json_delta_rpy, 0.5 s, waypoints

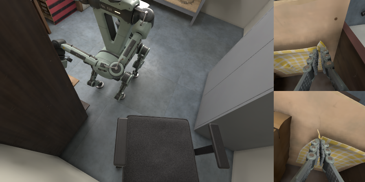R 576 -316 597, 42 8 -90, -18 98 0, 2. L 571 -118 598, 54 6 -84, -10 99 0, 7. Camera 821 443 1373, -50 -11 -86, -44 89 14

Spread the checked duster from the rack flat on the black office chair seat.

{"right": {"position": {"x": -44.7, "y": 3.7, "z": 96.6}, "rotation": {"roll": -0.1, "pitch": -0.3, "yaw": 1.8}, "grip": 0.00}, "left": {"position": {"x": -44.4, "y": 2.1, "z": 96.8}, "rotation": {"roll": 0.1, "pitch": 0.1, "yaw": 0.1}}}
